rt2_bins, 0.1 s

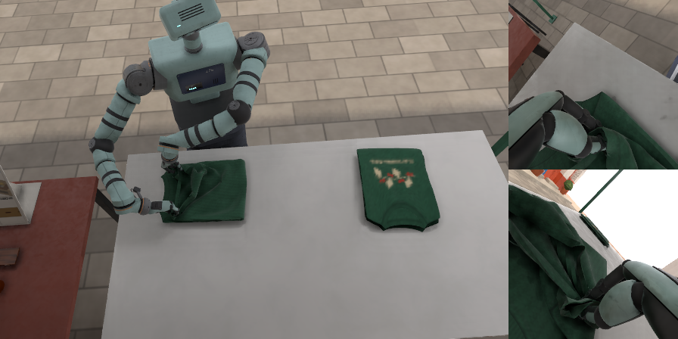R 517 -256 34, 9 32 -94, 26 91 34, 0, tips 12 30 105, 17 40 105, 5 42 105. L 330 -205 35, 12 41 -91, 25 87 42, 0, tips 12 -29 106, 19 -41 105, 2 -41 105. Base. Camera 1130 -75 1284, -48 12 -87, 31 95 -4

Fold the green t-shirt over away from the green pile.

0 127 126 128 122 130 128 255 127 123 130 128 134 131 128 132 129 127 126 128 120 131 128 255 128 133 130 129 122 131 128 124 130 128 128 128
